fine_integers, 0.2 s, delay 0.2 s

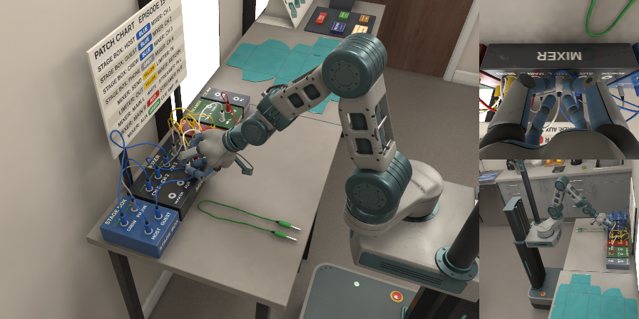R 625 85 942, 72 0 -69, 49 70 51, 27, tips 0 -23 157, 22 0 157, 0 23 157, -23 0 157. Base. Camera 215 845 1758, 24 -69 -68, -94 -35 2
62541,8549,94222,9129,21851,3856,2706,0,-2318,15704,2231,0,15715,0,2289,15704,-2281,0,15723,0,0,0

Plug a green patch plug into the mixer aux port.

62207,8571,94326,9139,21875,3853,2997,0,-2435,15706,2455,0,15740,0,2458,15717,-2447,0,15737,17,0,0
